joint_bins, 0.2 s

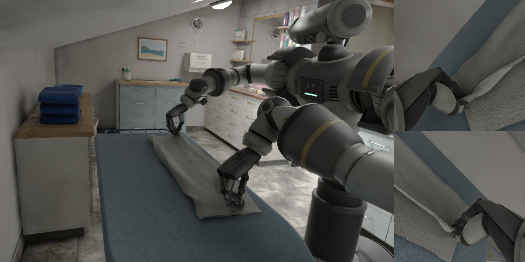R joints 113 105 -106 128 -115 47 -151, 476 -413 913, -3 0 -100, 100 4 -3, 0, tips 12 29 103, 18 39 105, 4 40 106, -10 38 102, -23 40 92. L joints 77 49 -68 138 44 -98 73, 498 124 913, -14 5 -99, -99 5 14, 1, tips 12 -25 105, 18 -38 104, 3 -39 106, -11 -38 102, -23 -64 92. Torso joints 189. Camera 791 621 1206, -36 -90 -25, -93 35 7

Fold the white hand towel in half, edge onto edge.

128 128 128 128 128 128 128 0 127 123 132 129 133 131 128 133 130 127 132 130 126 132 130 128 128 128 128 128 128 128 0 127 133 131 129 123 131 128 124 130 127 124 129 128 127 128 128
